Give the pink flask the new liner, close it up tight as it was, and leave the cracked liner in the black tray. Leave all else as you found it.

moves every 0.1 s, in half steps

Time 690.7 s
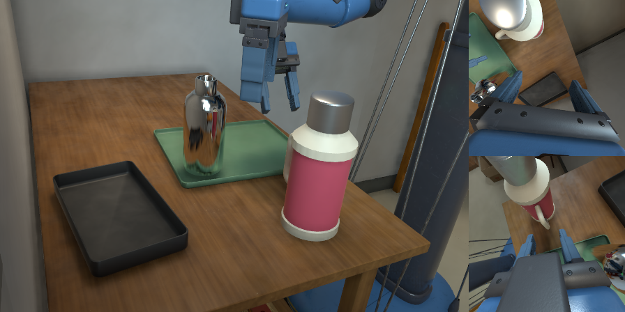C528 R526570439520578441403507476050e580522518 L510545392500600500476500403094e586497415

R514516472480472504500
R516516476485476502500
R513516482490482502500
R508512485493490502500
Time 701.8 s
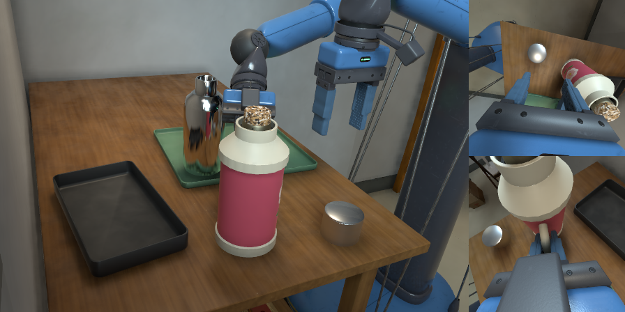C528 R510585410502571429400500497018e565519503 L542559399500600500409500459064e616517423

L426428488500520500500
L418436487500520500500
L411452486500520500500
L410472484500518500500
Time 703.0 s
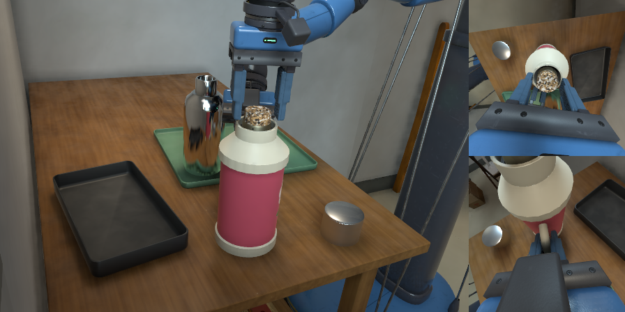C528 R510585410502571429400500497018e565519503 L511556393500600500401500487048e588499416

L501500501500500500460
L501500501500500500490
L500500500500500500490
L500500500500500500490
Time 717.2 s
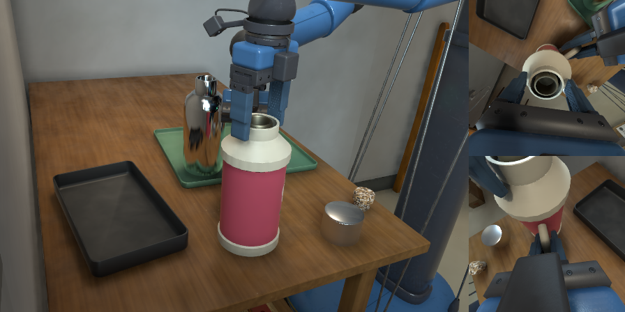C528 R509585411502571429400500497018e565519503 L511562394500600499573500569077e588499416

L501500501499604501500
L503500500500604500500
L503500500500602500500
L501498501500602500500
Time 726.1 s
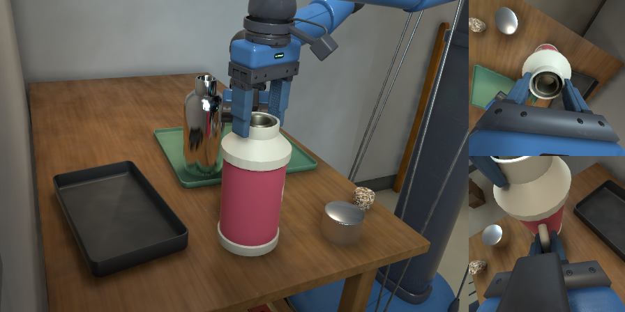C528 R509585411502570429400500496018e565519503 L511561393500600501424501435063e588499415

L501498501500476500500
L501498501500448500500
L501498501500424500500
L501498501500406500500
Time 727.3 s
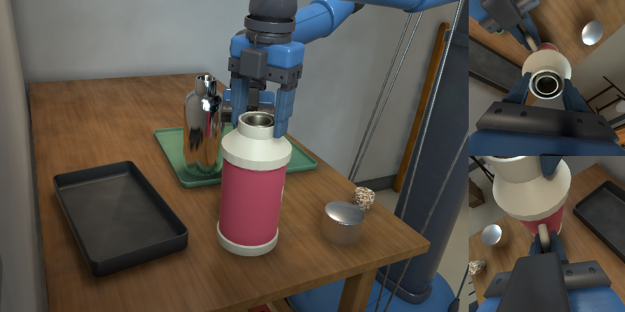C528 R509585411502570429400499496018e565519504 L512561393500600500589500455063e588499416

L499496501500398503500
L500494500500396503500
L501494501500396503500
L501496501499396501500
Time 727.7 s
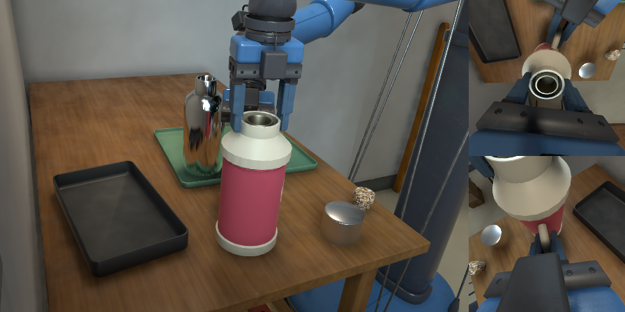C528 R509585411502570429400499496018e565519504 L512561393501600500595500532063e588499416

L499496501499396501500
L499496499497398503500
L500496500497396503500
L503498503499398501500
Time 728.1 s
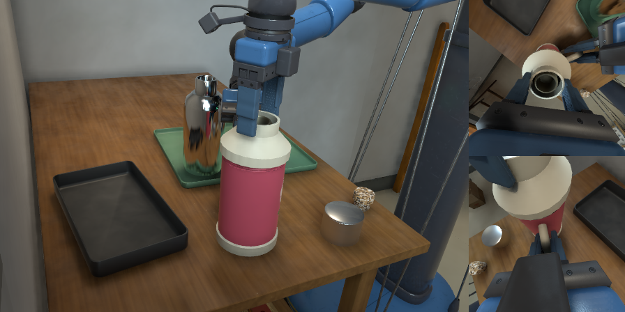C528 R509585411502570429400500497018e565519503 L511560393500600499543501590063e588499416

L501498501500416500500
L503498500500440500500
L501498499500466500500
hold
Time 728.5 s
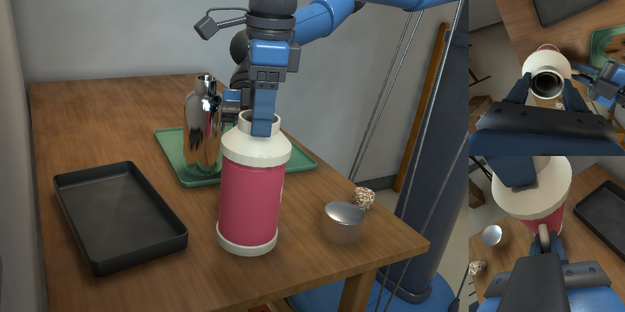C528 R509585411502570429400499497018e565519503 L511560394500600499496501600063e588499416

R501498501499500499500 L501500501
hold
hold
L501498499
L501494499
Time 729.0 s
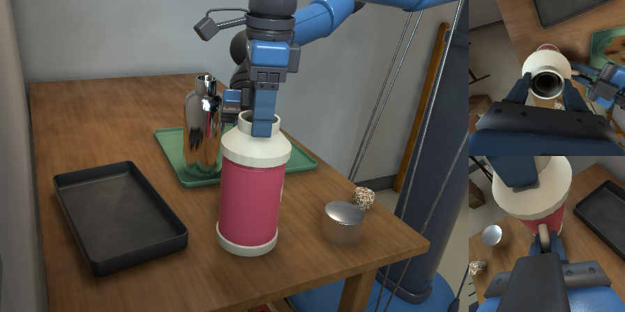C528 R509585411502570429400499497018e565519504 L511560394500600499496501600063e588499416

L501492499
L500490500
L500490500
L500492500
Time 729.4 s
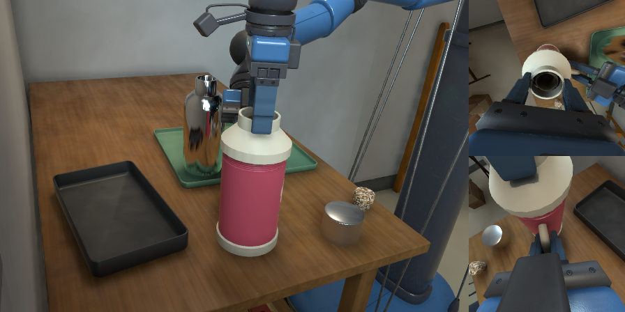C528 R509585411502570429400500497018e565519503 L511558393500600499496501600063e588499416

hold
hold
hold
L501480501500502500500
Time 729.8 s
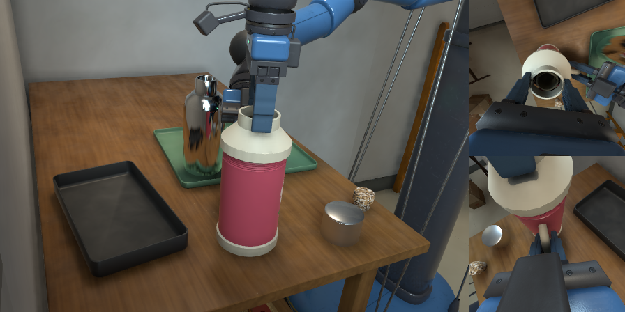C528 R509585411502570429400500497018e565519503 L511558393500600499496501600063e588499416

L501458501
L500434500500504500500
L504418501500506500500
L522430506500506500500
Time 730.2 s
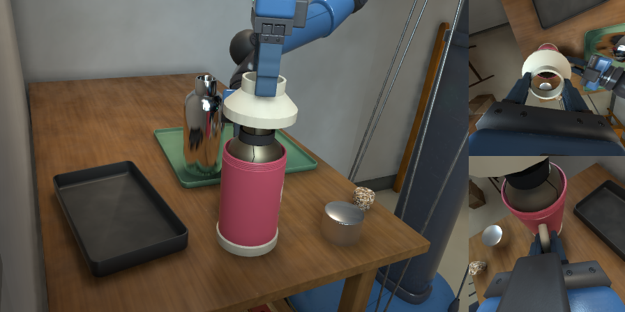C528 R509585411502570429400500497018e565519503 L512543394500600499500501600063e588499416

L543452509499506501500
L564472506495506512500
L582486501493506523500
L598498498491508522500
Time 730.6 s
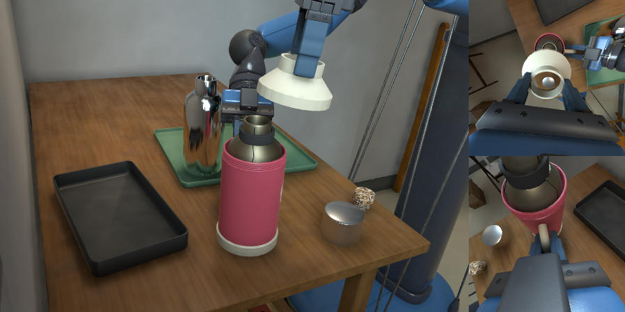C528 R509585411502570428400500497018e565519503 L527537394487599495504506600063e601509419

L605506499492508515500
L604516504495508506500
L600528511497508500500
R499498501 L591546527502508491500
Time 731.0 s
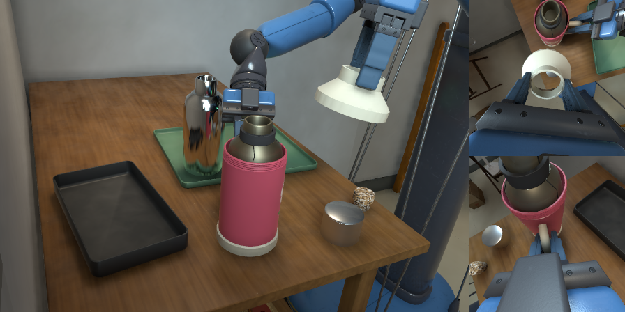C528 R509585411502570429400500497018e565519503 L550542396483598493510509599063e624519424

L584564544505508483500
L560574556507508477500
L535580563508508475500
L510580567506508484500
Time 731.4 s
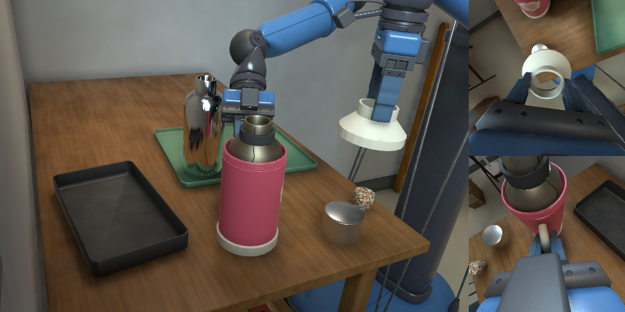C528 R509585411502570429400500497018e565519503 L561559409499600498518502598063e635521429

L493578571502508494500
L482574569501506499500
L476576567501508501500
L471580563501508501500
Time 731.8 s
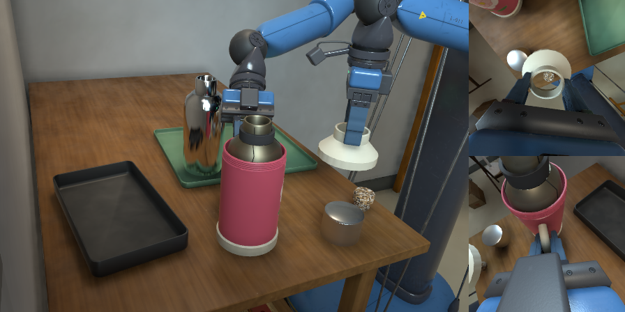C528 R509585411502570429400500497018e564519503 L557577424501600499524501597063e636522432

L470582559501508501500
L471584554500508503500
L475584550500506503500
L484570534501504501500
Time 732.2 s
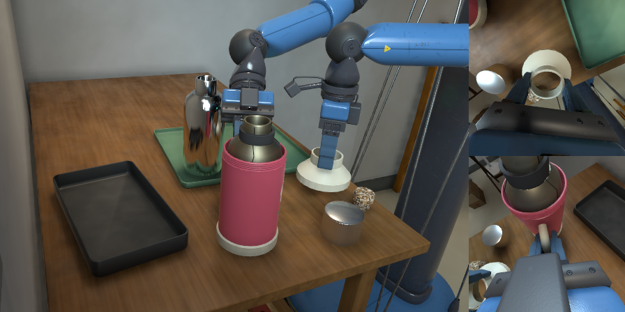C528 R509585411502570429400500497018e565519503 L551596435502600499529501596063e630521433

L492554515501504501522
L496536504
L497518503
hold
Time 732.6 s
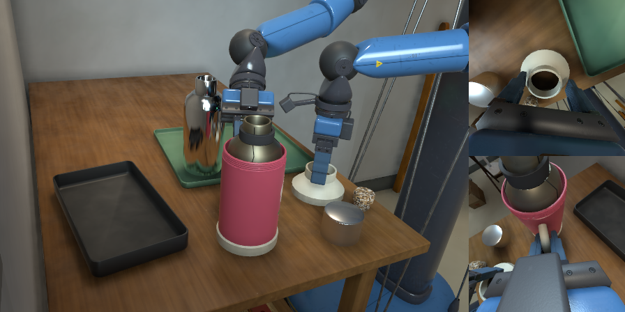C528 R509585411502570429400500497018e564519503 L550603437501600499530500595085e626520434

hold
L500500500
hold
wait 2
L500482500
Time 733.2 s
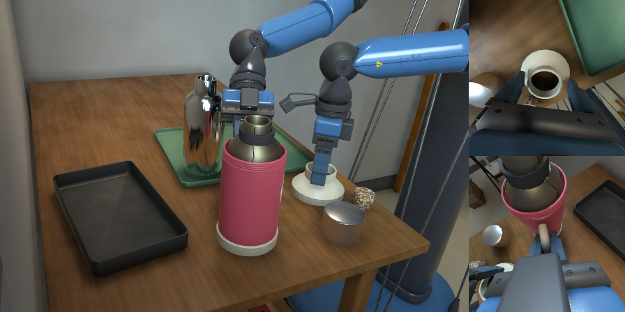C528 R509585411502570429400500497018e564519503 L550602436501600499530500595085e626520434

L503464500
L509454490
L520454472
L531458447
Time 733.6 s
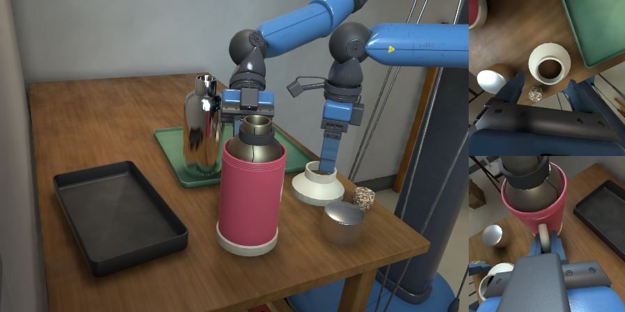C528 R509585411502570429400500497018e564519503 L553592432500600499530500595085e631521433

L539464425500500500490
L539472414
L531474410
L514466406
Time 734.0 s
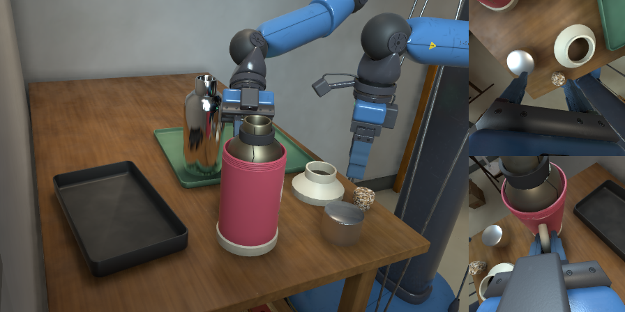C528 R509585411502570429400500497018e565519503 L561585413500600500530500595075e638522431

L493456406
L465450419
L444446437
L428444455499500501500
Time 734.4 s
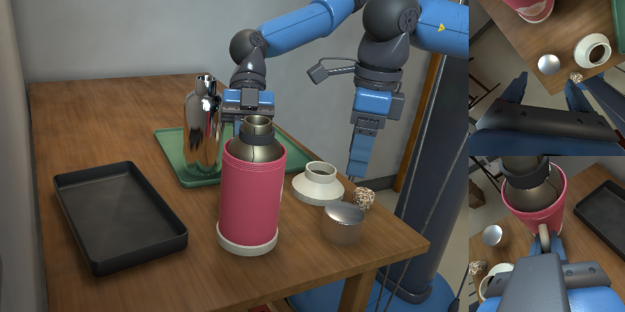C528 R509585411502570429400500497018e565519503 L552574397500600500530500595075e628520426

L422444468
L415446478
L410450487
L410450496
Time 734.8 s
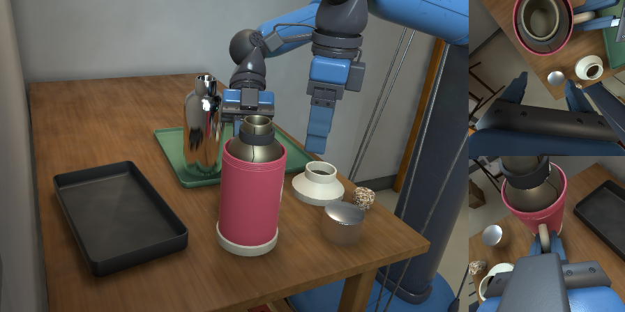C528 R509585411502570429400500497018e565519503 L532563392500600500530500595075e610513420

L411452501
L415460505
L427474505
L451496504
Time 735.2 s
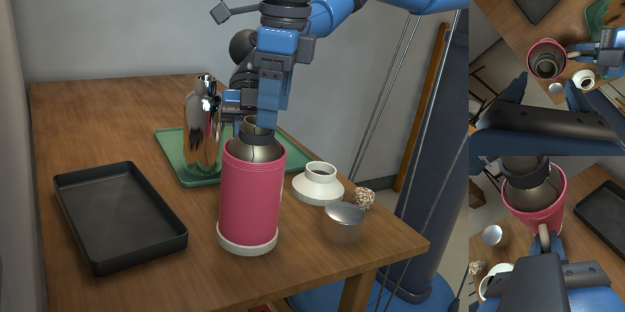C528 R509585411502570429400500497018e565519503 L515556393500600499530501595075e593503416

L472516502
L489530501
L499538501501500501460
L500530500501500501460
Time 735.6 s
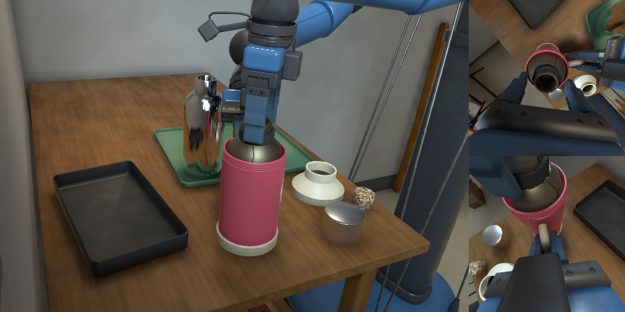C528 R509585411502570429400500497018e565519503 L512563393500600500530500595075e589500416

L500516500499500501460
L500504500
L501500501500500500460
L500500500500500500490
L500500500500500500490
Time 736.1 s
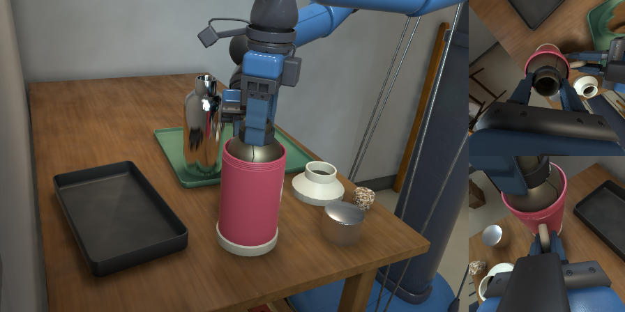C528 R509585411502570428400500497018e565519503 L512564393500600500530501595054e589500416

L501498501500500500490
hold
hold
L500500500
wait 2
R500500500501500501532 L503484500500496500500
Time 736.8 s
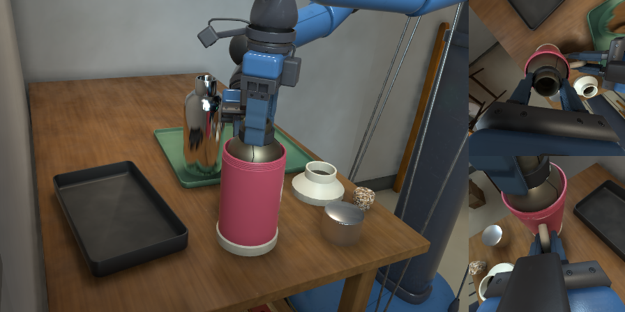C528 R509585411502570429400500497018e565519503 L512564393500600500529500596054e589500416

L504468498500494500500
L503446497500490500500
R501498501 L504432493500488500500
R501488511 L514438478500488500500
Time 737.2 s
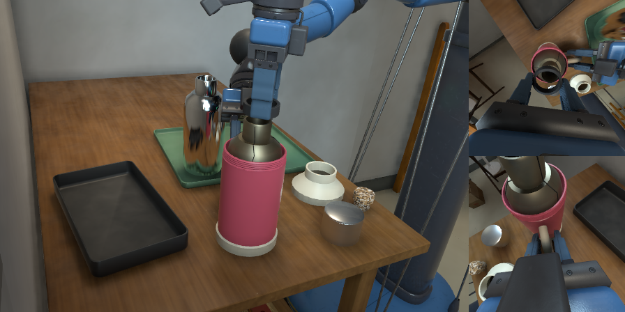C528 R509585411502570429400499497036e565519503 L513551392499600499522501598054e590500416

R502476525 L529454461501486499500
R500458540500504500500 L545476443501484499500
R499444547500508500500 L556494427499484499500
R499436531500514500500 L559504421499484499500
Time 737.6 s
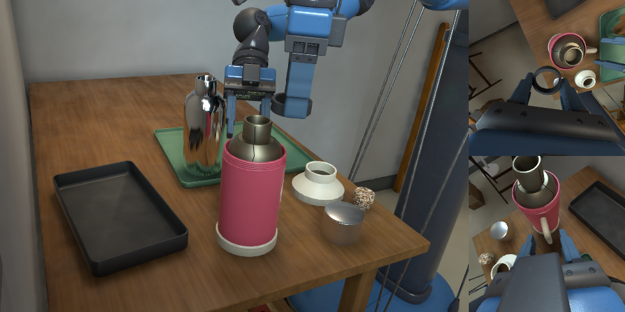C528 R509575420499570429400499501050e571521510 L523547378500600499510501599054e595503411

R499432507499522499520 L559508421500484500500
R501428474500528500500 L552512429500484500500
R503428449500532500500 L544512438500484500500
R501434432500532500500 L534506453499488499500
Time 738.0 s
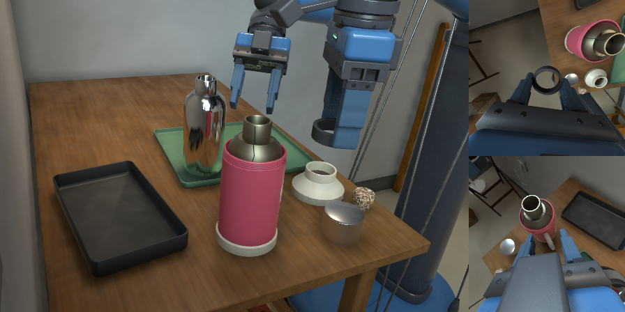C528 R509561415485570431402499520052e575522512 L533549364499600500499500600054e601505405

R502444425500532500500 L523500467499494499500
R505454425499532499500 L512498484
R505462427499528499500 L504498496500498500500
R505474443500522500500
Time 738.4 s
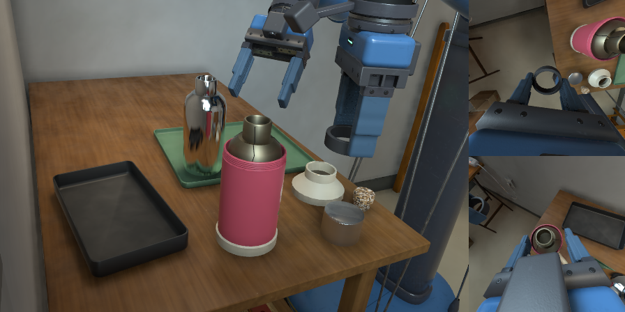C528 R510550396468570436410499544070e571520502 L537549360500600499496501600054e602505403

R505484461500516500500
R503494481
R502498494
R500498500
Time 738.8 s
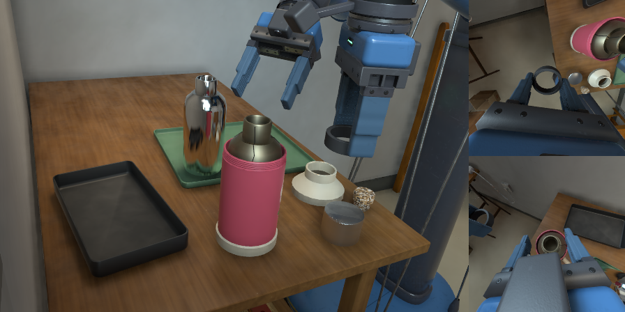C528 R511548392465571438413499549070e570519498 L537549360500600499496501600054e602505403

hold
hold
hold
R500502500 L500500500
hold
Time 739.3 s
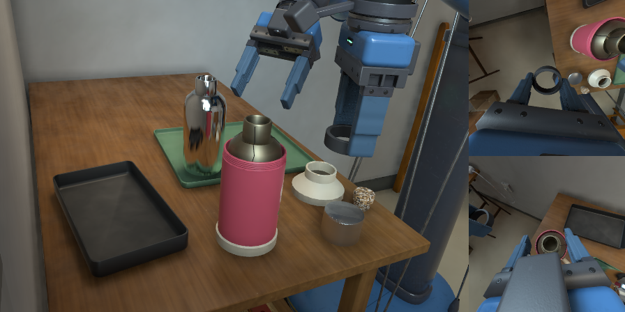C528 R510548392465570438413500549070e570519498 L536549360500600499496501600054e602505403

L500500500
R501500501
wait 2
R499516499
R497536497
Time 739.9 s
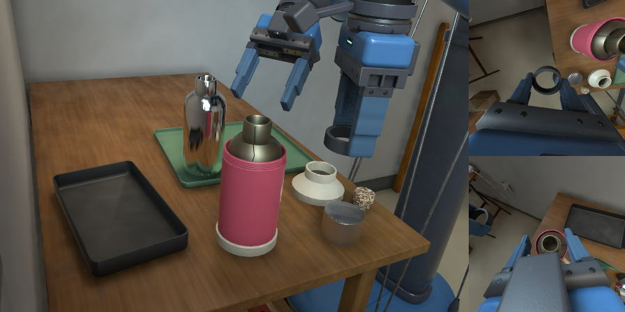C528 R510550392465570438413500549070e570519498 L536549360500600499496501600054e602505403

R497548500
R500552503500500500460
R500542503500500500460
R501524501500500500460
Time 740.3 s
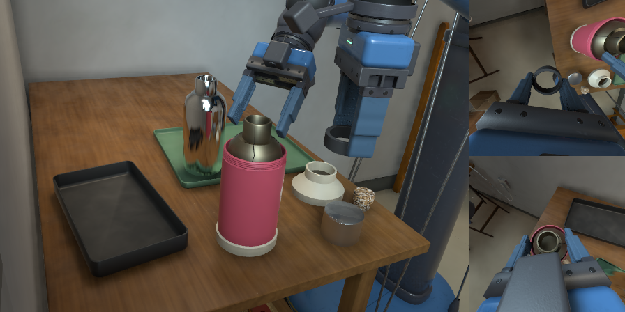C528 R510560392465571438413500549070e570519498 L536549360500600499496501600054e602505403

hold
R501502501500500500460
R500500500500500500460
R500500500500500500490
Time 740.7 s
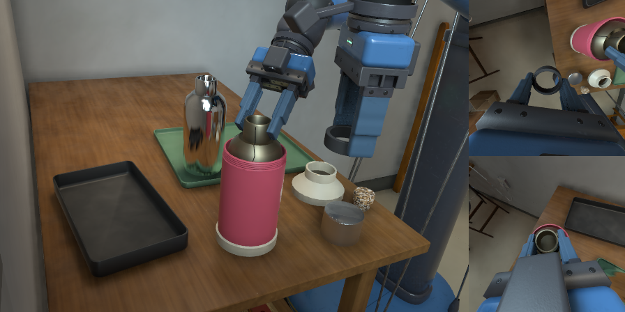C528 R510562392465570438413500549044e570519498 L536549360500600499496501600054e602505403

R500500500500500500490
R500500500500500500490
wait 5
R500482500500502500500
R500458500500504500500
R500428500499506501500
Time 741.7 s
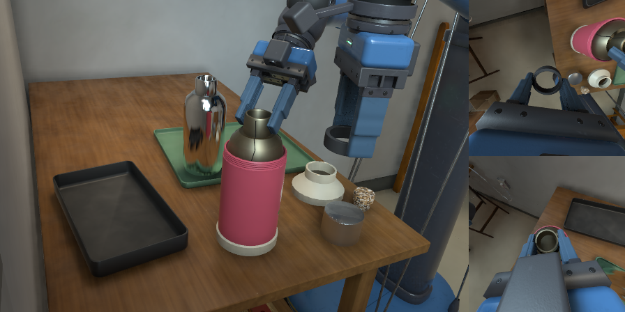C528 R510560393465571439413500550044e570519498 L536550360500600499496501600054e602505403

R500406503499508501500
R501388501499508501500
R503382500499508501500
R503382497497508500500
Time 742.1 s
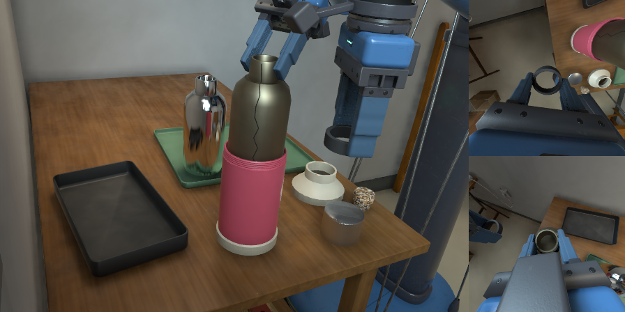C528 R510535393461571441417499555044e569518495 L536549360500600499496501600054e602505403

R498388496497508500500
R484404500500508500500
R466426505499508501500
R435456510499508501500
